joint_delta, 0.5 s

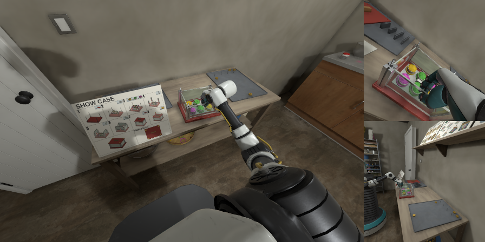R joints 18 40 101 33 -74 14, 530 -438 124, 9 -1 -100, 99 -11 9, 0, tips 15 39 124, 24 54 125, 6 52 125, -10 41 59, -22 41 53. Torso joints 359. Base. Camera 76 -40 637, 58 -30 -76, -45 -89 1

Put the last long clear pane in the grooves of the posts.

R500499500499500500517t500492500i500509500m500510500r500500504l500499504 B500500500
